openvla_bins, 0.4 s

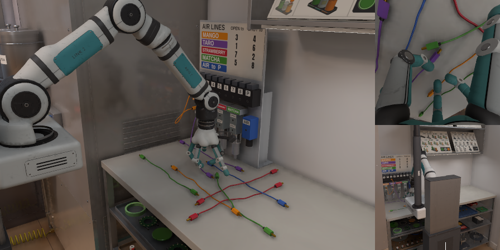R 67 150 1260, -1 95 31, -95 9 -28, 31, tips 0 -24 133, 113 -37 129, 14 19 133, -14 19 133, -113 -37 129. Base. Camera 594, 0 -95 -32

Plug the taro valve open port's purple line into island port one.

125 143 153 128 125 128 52 128 128 128 128 128 128 128 128 128 128 128 128 128 128 128 128 128 128
